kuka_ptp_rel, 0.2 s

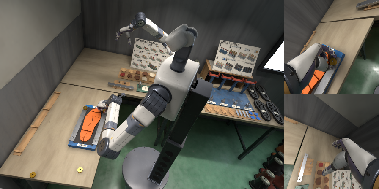R joints 72 62 -43 112 -112 94 -141, 538 -317 432, 0 0 -100, 100 0 0, 96, tips 15 -12 123, 21 106 124, 4 106 125, -13 107 122, -28 104 102. L joints 23 30 -61 115 5 -76 55, 438 61 53, 0 0 -100, -98 21 0, 9, tips -2 -30 124, 31 -62 125, 7 -45 70, -10 -41 62, -22 -41 55. Torso joints 815. Camera -39 786 1066, 22 -70 -68, -89 -43 16

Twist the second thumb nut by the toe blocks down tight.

R: PTP_REL {A1 -0.01, A2 -0.03, A3 -0.02, A4 -0.06, A5 -0.02, A6 -0.02, A7 -0.03}
L: PTP_REL {A1 0.02, A2 -0.01, A3 0.00, A4 -0.05, A5 0.03, A6 0.02, A7 -0.01}
L: GRIP(19.4)
L: SET_thumb({thumb_x 11.3, thumb_y 4.9, thumb_z 0.0})
L: SET_index({index_x -10.8, index_y -4.5, index_z 0.0})
